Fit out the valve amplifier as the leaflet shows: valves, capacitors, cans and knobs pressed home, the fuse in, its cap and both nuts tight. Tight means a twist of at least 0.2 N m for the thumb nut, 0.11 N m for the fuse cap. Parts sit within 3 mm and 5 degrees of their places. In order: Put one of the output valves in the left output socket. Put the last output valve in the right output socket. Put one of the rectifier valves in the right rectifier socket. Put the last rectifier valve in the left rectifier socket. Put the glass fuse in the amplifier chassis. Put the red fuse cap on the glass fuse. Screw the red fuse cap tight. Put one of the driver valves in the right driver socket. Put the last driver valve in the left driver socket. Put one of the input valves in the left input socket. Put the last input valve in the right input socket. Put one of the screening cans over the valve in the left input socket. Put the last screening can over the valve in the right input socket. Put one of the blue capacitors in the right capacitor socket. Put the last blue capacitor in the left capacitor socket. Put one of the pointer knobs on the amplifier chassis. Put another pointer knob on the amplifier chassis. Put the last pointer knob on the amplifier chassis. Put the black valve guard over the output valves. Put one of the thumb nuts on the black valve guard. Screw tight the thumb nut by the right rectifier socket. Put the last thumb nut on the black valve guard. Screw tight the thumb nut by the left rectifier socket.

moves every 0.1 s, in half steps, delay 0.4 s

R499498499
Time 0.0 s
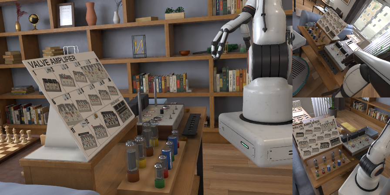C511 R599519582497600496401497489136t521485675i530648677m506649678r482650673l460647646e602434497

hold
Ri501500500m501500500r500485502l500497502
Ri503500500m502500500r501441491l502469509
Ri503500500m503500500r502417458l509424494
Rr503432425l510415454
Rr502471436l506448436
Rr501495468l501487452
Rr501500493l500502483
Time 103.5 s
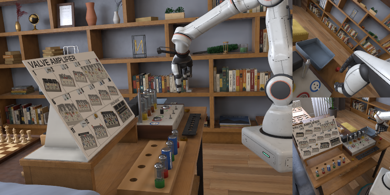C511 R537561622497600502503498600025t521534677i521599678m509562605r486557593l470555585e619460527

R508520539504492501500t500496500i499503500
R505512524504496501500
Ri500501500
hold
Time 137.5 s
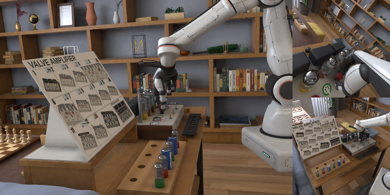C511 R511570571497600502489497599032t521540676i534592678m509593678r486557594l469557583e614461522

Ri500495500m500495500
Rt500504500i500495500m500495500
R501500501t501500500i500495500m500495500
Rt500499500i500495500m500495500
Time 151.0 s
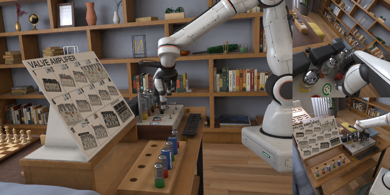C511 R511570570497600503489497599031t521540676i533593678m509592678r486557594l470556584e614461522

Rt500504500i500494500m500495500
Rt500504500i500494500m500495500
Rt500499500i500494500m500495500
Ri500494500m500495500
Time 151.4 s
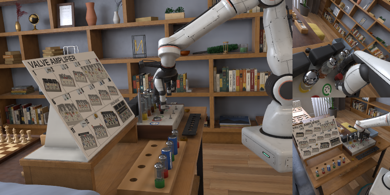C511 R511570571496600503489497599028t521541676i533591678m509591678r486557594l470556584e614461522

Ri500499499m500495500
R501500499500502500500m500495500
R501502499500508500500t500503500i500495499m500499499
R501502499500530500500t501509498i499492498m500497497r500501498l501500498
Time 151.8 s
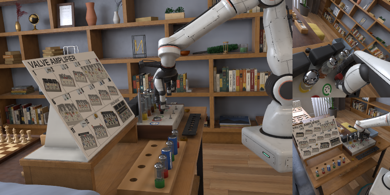C511 R511570571496600503489497599020t521543677i534585679m509585678r486557594l470556584e614461522

R501500499500554500500t501514497i499490498m500494497r500500496l501501496
R500500500500566500500t502515496i498490497m499493497r500500496
R500500500499568499500m499492497r500500496l501501496
R500500500499568499500t503515496r500500496l501501497
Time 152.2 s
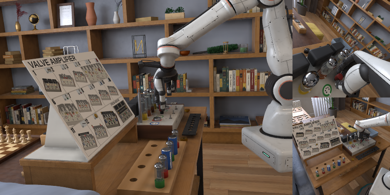C511 R512570571496600503495496600019t521542677i534583679m509582678r486557594l470556584e613461522

R500500500499562499500m500493497r500501496l500501497
R500500500499538499500t504515496r500501496l500501497
hold
Rr500501496l500501497
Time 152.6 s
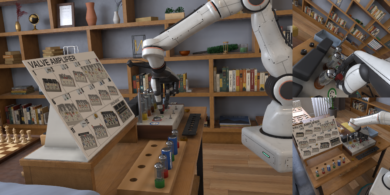C511 R513570572498600505543497590016t520544676i534581679m509581678r486557588l470557579e600464523

hold
Rt503511497i498493498m500495498
Rt501504499i499498499m500498499r500500501l500500501
Rt500499500i500501500m500501500r500499502l500499502
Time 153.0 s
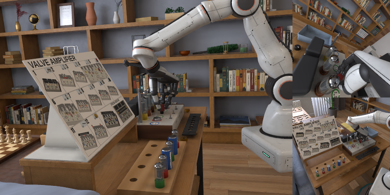C511 R513570572499600505563497578016t520544676i534581679m509581678r486558584l470558575e592468525

Rt500499500i500501500m500501500
Rt500498500i500502500m500502500r500500501
Rt500498500i500502500m500502500
Rt501495500i500507500m500507500r500500502l501500501
Ri500510500m500511500r500500504l501498504
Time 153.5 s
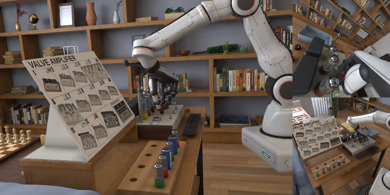C511 R513570572499600505563497578018t519543676i534582679m509582678r486558583l469558575e592468525

Rt501499500i500507499m500508500r500500505l501498504
Rt501502500m500503500r499501505l501498504
Rr500500503l500499503
Rr500500503
R501498501500494500500r500500503l500500502
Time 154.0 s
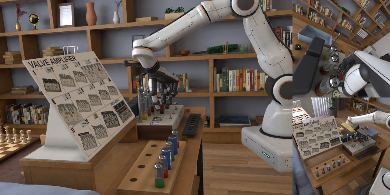C511 R513570572499600505563497578033t520538676i534591679m509592678r486558587l470556578e592468525

R501498501500456500500r500499502l500500502
R500498500500418500500i499500500r500499502l500500502
R503496497500402503500
R504496498500404503500
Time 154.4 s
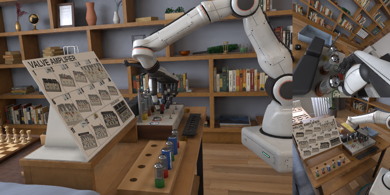C511 R513570572499600505563497578032t521540676i534593678m509593678r486558591l470555582e592468525

R504496498500440503500
hold
hold
R501498501501500501500
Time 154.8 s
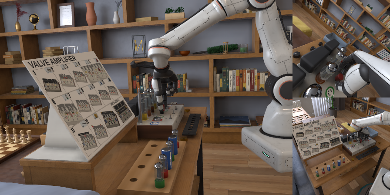C511 R512570571498600503507497600032t521540676i533593678m509593678r486557594l470555584e606463523

hold
Rt500502500i500499500m500497500
Rt500505500i500496500m500495500
Rm500495500
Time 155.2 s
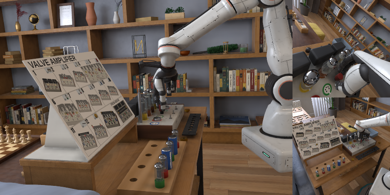C511 R511570571496600502489497599032t521540676i533593678m509593678r486557594l470555584e614461522

Rt500504500i500496500m500495500
Rt500499500i500496500m500495500
Ri500496500m500495500
Ri500496500m500495500
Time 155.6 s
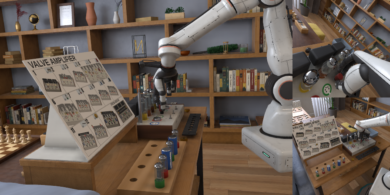C511 R511570571496600503489497599026t521543677i533590678m509589678r486557594l470555584e614461522

Ri500496500m500495500
Rt501502500i500501500m500499500
R501500499500502500500t501507498i500499499m500498498r500500498l501501499
R501502499500508500500t501513497i499496498m500496497r500500496l501501497
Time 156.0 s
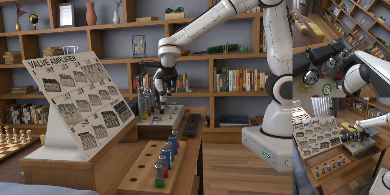C511 R511570571496600503489497599021t521542677i533585678m509583678r486557594l470555584e614461522

R500500500500532500500t501515496i499493498m499493497r500500496l501501496
R500500500500556500500r500500496l501501496
R500500500500564500500r500500496l501501496
R499500501499566499500r500500496
R499500501499566499500i499494498r500501496l500500497
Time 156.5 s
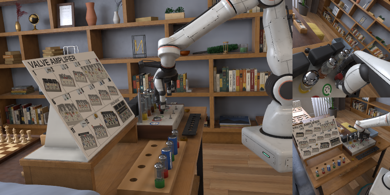C511 R512570571496600503492497600018t521544676i533584677m509582677r486557592l470556583e613461522

R499500501499562499500t503514496r500501496l500500497
R499500501499538499500
Rr499501496l500501497
hold
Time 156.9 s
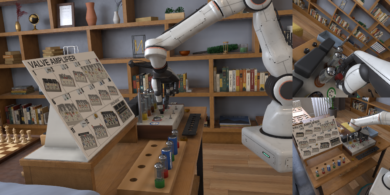C511 R512570571497600504531497595017t520544676i533583677m508581678r486557587l471557578e600464523

R501500501500500500500
Rr500502499l499501499
hold
Rt503511498i499496499m500495498
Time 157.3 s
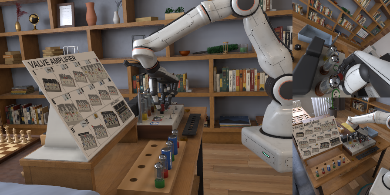C511 R513570572499600505563497578016t519545676i533583677m508581678r486558583l470557575e592468525

Rt501504499i500499499m500498499r500499500l501500500
Rt500499500i500501500m500501500l501499501
Rt500499500i500501500
Rt500499500i500502500m500502500
Rt500498500i500503500m500503500
Rt501495500i500506500m500507500r500499502l501500502
R500498500i500506501m500509500l501498505
Rt502499500r500499508l500499504
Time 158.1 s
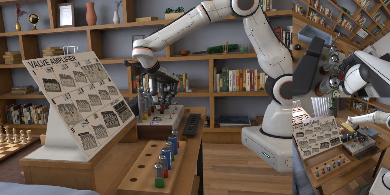C511 R513570572499600505563497578020t519542676i534584677m508582678r486559580l469558573e592468525

Rt501502500r500499506l501498507
Ri500501500m501501500
Rr500500503l501499505
R503498500500496500500r500500503
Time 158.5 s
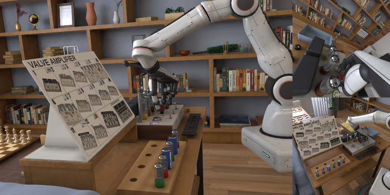C511 R513570572499600505563497578030t520538676i534590677m508589678r486558582l469557575e592468525

R503498500500470500500r500500503l500500502
R501498501500444500500r500500503
R503496500501434501500
R503496500501436501500
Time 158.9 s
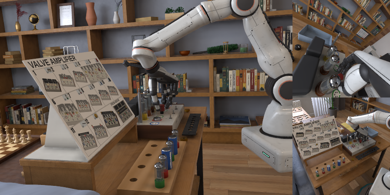C511 R513570572499600504563497578031t521540676i534592678m509593678r486557589l470555582e592468525

R501496499501462501500
R501498499500488503500
hold
hold
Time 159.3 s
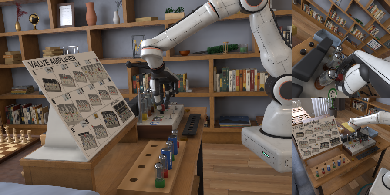C511 R512570572498600504532497595031t521540676i534592678m509593678r486557593l470555584e601464523

R501498501500500500500
Rt500502500i500497500m500498500
Rt500504500i500495500m500495500
Rt500504500i500495500
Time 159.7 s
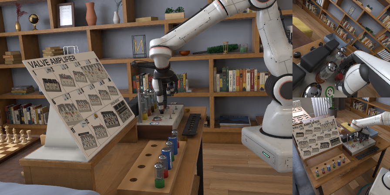C511 R512570571497600504515497599031t521540676i534592678m509593678r486557593l470555584e606463522

Rt500504500i500495500m500495500
Rt500499500i500495500m500495500
Ri500495500m500495500
Ri500495500m500495500
Ri500500499m500495500
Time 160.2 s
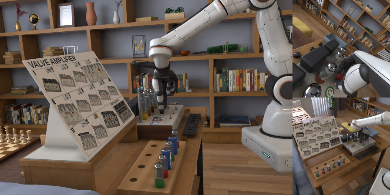C511 R512570571497600504515497599024t521543677i534587678m509588678r486557593l470555584e606463522

Rt501506499i499497499m499498499
Rt502516496i498493497m499495497r499501497l500501497
Rt502522493i498489496m499492495r500500496l501501496
Rt501517495i499491497m500493496r500500496
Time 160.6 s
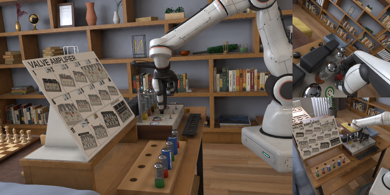C511 R512570571497600504515497599020t521541677i534583679m509583678r486557593l470555584e606463522

R503498500i499490497m500493497r500500496l501501496
R503498500500502500500r500500496
R501498501500506500500t501517496m499492497r500501496l501501497
R501498501500522500500i497490497r500501496l500501497
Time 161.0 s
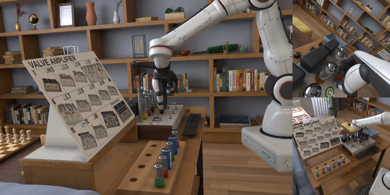C511 R512570571497600504515497599016t521545676i534582678m509582677r486557590l470556581e606463522

R501498501500536500500t501519495r500501496l500501497
R500500500500542500500t502520494m500492496r499501496l500501497
R501500501500544500500t503523493i498489496m500490496l500501497
R501500501499544499500t504524492i498488495m500489495r499502498
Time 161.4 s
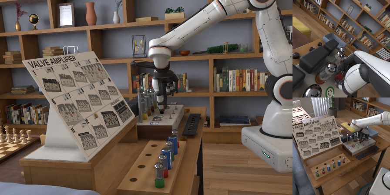C511 R512570571497600504520497598016t521544676i534581678m509581677r486557585l470557577e606463523

R500498500499540499500l500501499
R500498500499524499500r500502499
hold
R501498501500500500500
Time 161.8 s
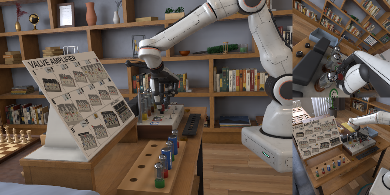C511 R513570572498600505551497586015t520545676i534581678m509582678r486558581l469559573e597466524

hold
hold
Rt504518495i498491497m499492496
Rt501506499i499497499m500497499
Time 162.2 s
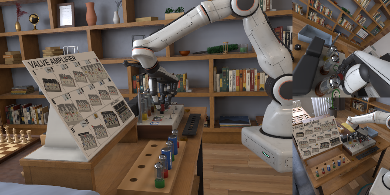C511 R513570572499600505563497578015t520545676i534581678m509582678r486560580l469560572e592468525

Rt500499500i500501500m500501500
Rt500499500i500501500m500501500
Rt500499500i500502500m500502500
Rt500498500i500502500m500502500
Rt501495500i500507500m500508500r500499502l500499502
Rt502495500i500508500m500509500r500496504l500500504
Rt502498500i500507500m500506500r500498508l500498505
Rt501502500r500499506l501497508
Rr500500504
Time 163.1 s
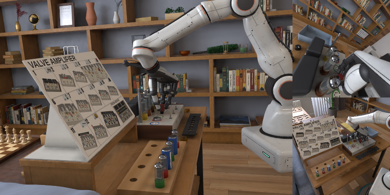C511 R513570572499600505563497578022t519541677i534584678m509585678r486560580l469560573e592468525

Ri499501500r500500503l501498504
Rr500500503l501500502
Rr500500503l501500502
Rr500500503
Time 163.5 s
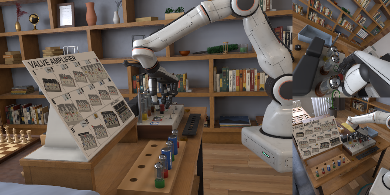C511 R513570572499600505563497578032t521539677i534592678m509592678r486557588l469556580e592468525

Rt500503500i500498500m500497500r500500503
Rt500505500i500496500m500495500
Ri500496500m500495500
Rt500499500i500496500m500495500
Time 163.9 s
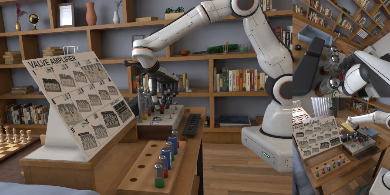C511 R513570572499600505563497578032t521540677i533593678m509592678r486557592l470556584e592468525

Rt500499500i500496500m500495500
Ri500496500m500495500
Ri500496500m500495500
Ri500496500m500500499
Ri500495500m500501500
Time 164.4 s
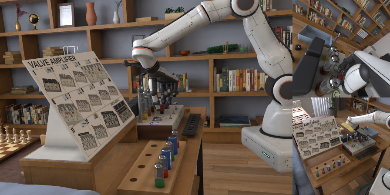C511 R513570572499600505563497578024t521543677i533588678m509587678r486557594l470556584e592468525

Ri500495500
R501496499t500506499i500498499m500498499
Rt501515496i499495497m500493497r500500496l500500497
R501496499t502519495i498493497m499492496l501500496
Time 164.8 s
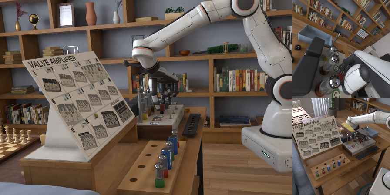C511 R513570572499600505563497578020t521541677i533583678m509583678r486557594l470556584e592468525

Rt502519494i498491496m499491496r500500496
Rt502521493i498489496m499490495r500500496l501501496
Rt502524492i498487495m500489495r500500496
Rt502526491i497486495m500488494r500501496l500501497
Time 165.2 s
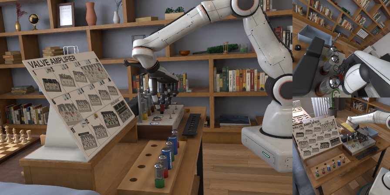C511 R513570572499600505563497578018t521543677i534582678m509583678r486557594l470556584e592468525

Rt502521494i498489497m499490496l500500498
Rt500507498i499497499m499497499r500500501l500500501
R503498500t500499500i500501500m500501500r500499502
Rt500499500i500502500m500502500
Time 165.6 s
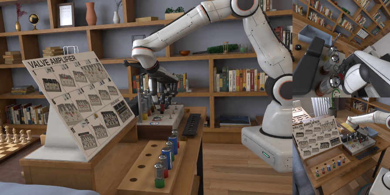C511 R513570572500600505563497578015t522545676i534581677m509582677r486557587l470557578e592468525

R503498500500494500500t500499500i500502500m500502500r500500501
R501500501500456500500t500498500i500502500m500502500
R501500501500418500500t500496500i500506500m500506500r500500501l501499501
R504496498499400501500t500495500i500508500m500507500r500500503l500500502
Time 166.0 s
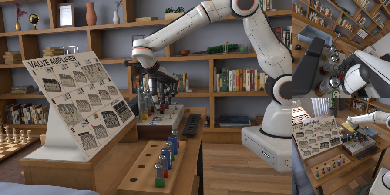C511 R513570572499600505563497578017t521544676i534582678m508583678r486557586l470557578e592468525

R504496498500404503500t500496500l500499503
R504496498500440503500t499500500r499500503
Rt500503500m500501500r499500503l500500502
R500498500501498501500l500500503
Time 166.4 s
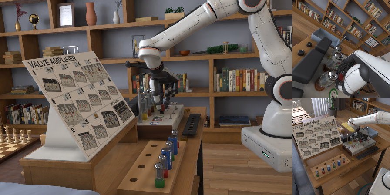C511 R512570572499600504535497594024t522541676i534586678m509587677r487557588l470557579e600465523

Rr500500502
hold
Rt500502500i500498500m500498500
Rt500505500i500495500m500496500
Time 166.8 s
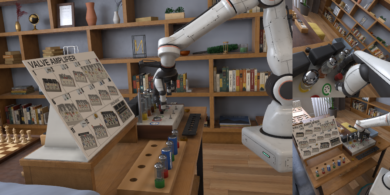C511 R512570571497600502489497599032t521539676i534592678m509592678r486557592l470556582e614461522

Rm500496500
Rt500501500i500495500m500496500
Rt500499500i500495500m500496500
Ri500495500m500496500
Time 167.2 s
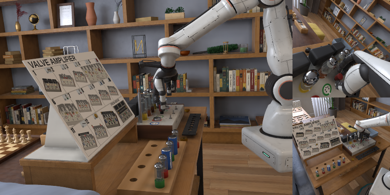C511 R511570571496600503489497599030t521541676i534592678m509592678r486557593l469556584e614461522

Ri500498500m500496500
Ri499500500m500496500
Rm500496501
R500500500500502500500m500495500
